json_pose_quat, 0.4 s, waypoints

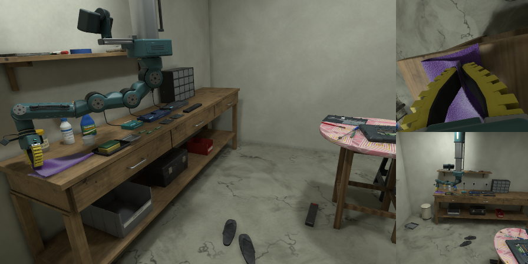R 575 -56 130, 3 40 -92, 35 -86 -36, 0. Base. Camera 671 1098 574, -63 -70 -33, -73 68 -5
{"arm": {"position": [0.575, -0.056, 0.130], "rotation": [0.197, -0.964, -0.172, -0.052], "gripper": 0.000}, "base": [0.000, 0.000, 0.000]}

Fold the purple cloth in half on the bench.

{"arm": {"position": [0.582, -0.054, 0.128], "rotation": [0.195, -0.960, -0.197, -0.048]}}
